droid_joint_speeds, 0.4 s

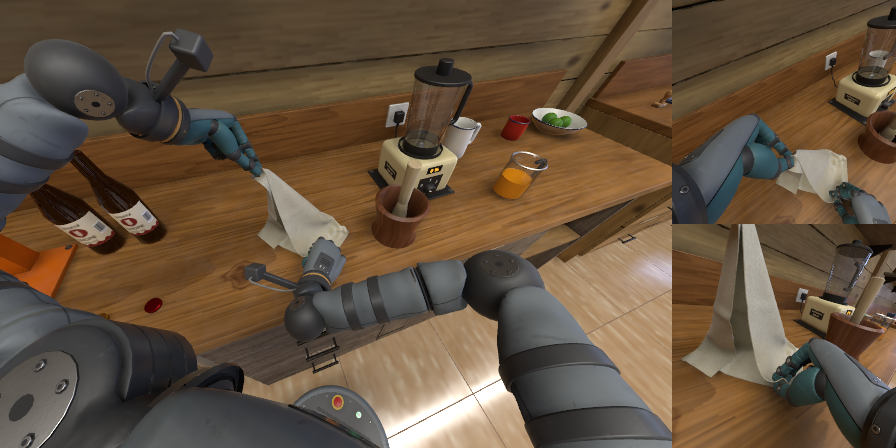R joints 81 -17 -116 100 -164 91 -36, 367 212 23, 34 43 -84, 94 -9 33, 0, tips 15 38 124, 24 50 126, 6 53 125, -10 40 66, -21 39 60. L joints 99 99 -66 128 88 -79 69, 373 318 245, 21 -37 -91, -87 -50 0, 0, tips 15 -39 125, 16 -52 126, 6 -45 63, -10 -43 56, -22 -42 51. Torso joints 731. Camera 124 37 488, 59 28 -76, 43 -90 0

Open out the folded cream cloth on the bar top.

[0.01, 0.00, 0.01, 0.02, 0.01, 0.01, 0.00, 1.00, -0.001, 0.011, 0.000, 0.000, 0.000, 0.000, 0.000, -0.008, 0.000, 0.000, 0.000, 0.000, 0.000, 0.000, 0.000, 0.00, 0.00, 0.00, 0.00, 0.00, 0.00, 0.00, 1.00, 0.000, 0.000, 0.000, 0.000, 0.000, 0.000, 0.000, 0.000, 0.000, 0.000, 0.000, 0.000, 0.000, 0.000, 0.000, 0.000]
